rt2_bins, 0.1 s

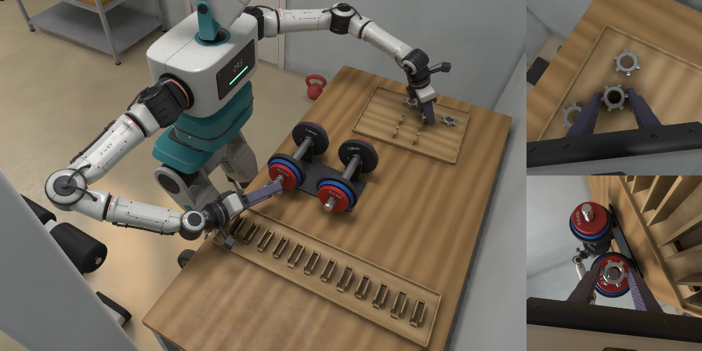R 371 -202 85, 39 90 -21, -50 1 -86, 55. L 668 410 22, 34 26 -90, 61 -79 0, 55. Base. Camera 713 -831 988, -33 56 -76, 87 49 -1

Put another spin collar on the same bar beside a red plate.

0 128 128 128 128 128 128 165 128 128 128 128 128 128 165 128 128 128
